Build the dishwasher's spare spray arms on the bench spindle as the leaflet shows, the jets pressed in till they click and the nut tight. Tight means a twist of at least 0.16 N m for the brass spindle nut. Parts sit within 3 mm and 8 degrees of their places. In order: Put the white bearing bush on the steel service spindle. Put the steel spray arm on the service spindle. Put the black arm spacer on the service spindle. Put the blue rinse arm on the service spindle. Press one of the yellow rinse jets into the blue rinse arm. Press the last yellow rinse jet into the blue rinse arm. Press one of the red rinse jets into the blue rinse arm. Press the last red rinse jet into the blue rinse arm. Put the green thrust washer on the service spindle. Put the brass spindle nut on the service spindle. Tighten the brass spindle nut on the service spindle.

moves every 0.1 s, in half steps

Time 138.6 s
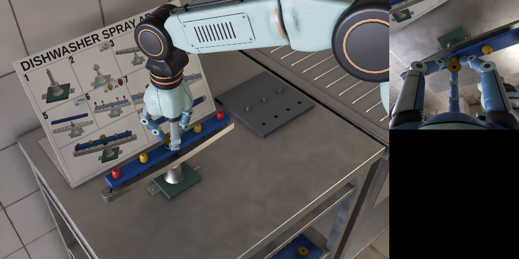C544 R486664413500600500596500472024t500480646i518510646m484509646e558576371

hold
hold
R498498501500496500500t500512495i487491493m513491493
R498498501500494500500t500504498i495497498m505497498
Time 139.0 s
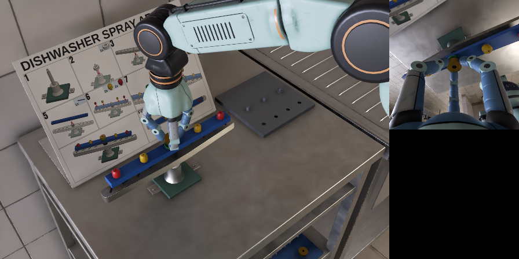C544 R486664413500600500596500471024t500480646i518510646m484509646e558577371

R500498500501494502500t500499500i501500500m499501500
R500498500501490502500t500497500i503501500m497502500
R500500500500478500500t500495500i504502500m496502500
R500500500500462500500t500492500i506503500m493504500
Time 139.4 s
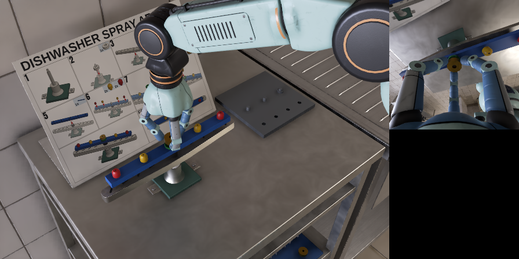C544 R486664413500600500598500480030t500477646i521511646m481511646e558576371

R500500500500434500500t500494500
R500500500500408500500i503502500
R500502500500398500500
R500502500500396500500
